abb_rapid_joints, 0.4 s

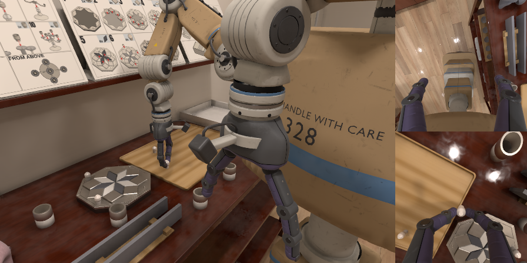R joints 15 121 -64 136 -37 -4 73, 108 -496 841, -4 4 -100, 79 61 -1, 13, tips 0 -15 146, 0 15 146. L joints 124 -15 -89 87 -84 32 -76, 284 -32 1032, 0 0 -100, 0 -100 0, 126, tips 0 75 146, 0 -74 147. Torso joints 469. Base. Camera 513 140 1276, -59 -70 -40, -77 64 1
T_ROB_R: MoveAbsJ [15.2,121.3,-63.5,136.3,-36.8,-3.8,73.4], vmax, fine, tool0;
T_ROB_R: g_MoveTo 13.1;
T_ROB_R: Set_thumb [0.0,-15.2,146.1];
T_ROB_R: Set_index [0.0,14.5,146.5];
T_ROB_L: MoveAbsJ [124.5,-14.5,-89.0,87.1,-83.6,31.9,-76.3], vmax, fine, tool0;
T_ROB_L: g_MoveTo 126.1;
T_ROB_L: Set_thumb [0.0,74.6,146.0];
T_ROB_L: Set_index [0.0,-74.1,146.5];
Set_torso [469.4];
Set_base [0.0,0.0,0.0];

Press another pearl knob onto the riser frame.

T_ROB_R: MoveAbsJ [7.5,108.5,-36.6,128.4,-55.4,-0.3,82.6], vmax, fine, tool0;
T_ROB_R: g_MoveTo 0.1;
T_ROB_R: Set_thumb [0.0,-8.5,143.8];
T_ROB_R: Set_index [0.0,4.9,143.5];
T_ROB_L: MoveAbsJ [124.5,-14.5,-88.9,87.2,-83.6,32.0,-76.2], vmax, fine, tool0;
